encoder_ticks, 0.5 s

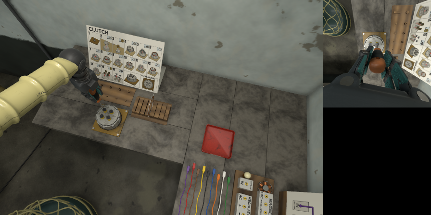R joints 151 -7 2 85 5 -66 101, 803 -137 270, 0 -1 -100, 99 -14 0, 31. Torso joints 479. Base. Camera 543 -581 1071, 37 17 -91, 41 -91 0
3770,1973,2071,3015,2102,1295,3197,31,479,0,0,2048

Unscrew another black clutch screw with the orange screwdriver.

3764,2004,2107,3018,2052,1304,3091,0,480,0,0,2048
